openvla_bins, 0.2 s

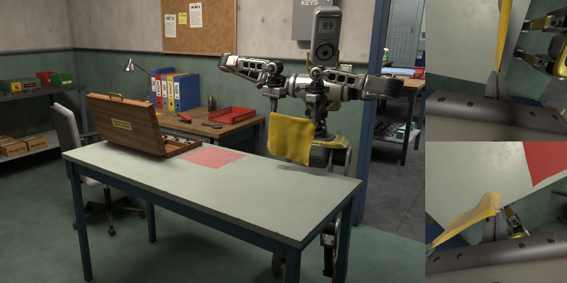R 288 -140 1770, 1 95 31, -59 -24 77, 2. L 450 -95 1651, 1 95 30, 62 -24 75, 2. Base. Camera 680, -1 -95 -30

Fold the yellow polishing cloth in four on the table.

128 128 128 128 128 128 3 128 128 128 128 128 128 0 128 128 128
